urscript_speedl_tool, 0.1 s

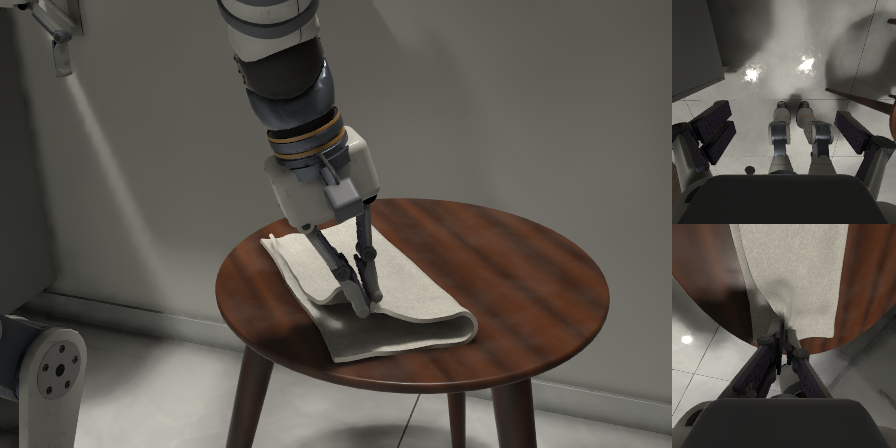R 18 341 616, 28 96 8, 92 -29 26, 4. L -421 221 1003, 0 100 0, 94 0 -34, 120. Camera 874, -1 41 91, 100 2 0

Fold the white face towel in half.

speedl(in_tool([0.000, 0.000, 0.000, 0.00, 0.00, 0.00]), a=5) # right
rq_move(251) # right
speedl(in_tool([0.000, 0.000, 0.000, 0.00, 0.00, 0.00]), a=5) # left
rq_move(0) # left
